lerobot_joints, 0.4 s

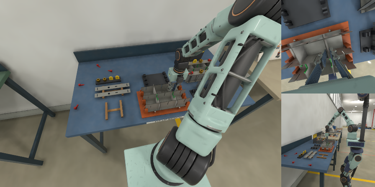R joints 47 38 28 114 -31 35 2, 436 -186 92, 0 -1 -100, -1 -100 1, 16. Torso joints 402. Base. Camera -8 120 729, 58 -12 -81, -20 -98 0
{"j1.pos": 47.2, "j2.pos": 38.2, "j3.pos": 27.9, "j4.pos": 113.7, "j5.pos": -30.6, "j6.pos": 35.2, "j7.pos": 1.8, "grip.pos": 12, "t1.pos": 402.3, "forward.pos": 0.0, "left.pos": 0.0, "turn_left.pos": 0.0}

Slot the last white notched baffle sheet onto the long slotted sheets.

{"j1.pos": 49.1, "j2.pos": 35.4, "j3.pos": 29.9, "j4.pos": 113.5, "j5.pos": -28.2, "j6.pos": 38.1, "j7.pos": -0.4, "grip.pos": 14, "t1.pos": 402.3, "forward.pos": -0.2, "left.pos": 0.1, "turn_left.pos": 0.0}
